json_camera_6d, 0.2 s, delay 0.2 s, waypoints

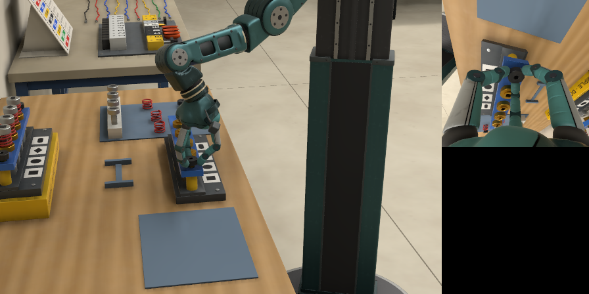R -68 26 1649, -14 90 42, -98 -17 3, 25, tips 0 -20 152, 19 11 152, -18 10 152. Base. Camera 1627, -1 -92 -40
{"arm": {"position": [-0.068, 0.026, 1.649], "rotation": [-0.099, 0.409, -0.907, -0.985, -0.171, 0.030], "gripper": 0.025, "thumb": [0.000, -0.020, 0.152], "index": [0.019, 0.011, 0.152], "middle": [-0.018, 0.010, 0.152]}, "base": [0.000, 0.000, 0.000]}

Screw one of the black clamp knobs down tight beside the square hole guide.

{"arm": {"position": [-0.069, 0.026, 1.648], "rotation": [-0.851, 0.223, -0.476, -0.522, -0.471, 0.711], "gripper": 0.010, "thumb": [0.000, -0.003, 0.143], "index": [-0.005, -0.004, 0.138], "middle": [0.005, -0.001, 0.139]}, "base": [0.000, 0.000, -0.001]}
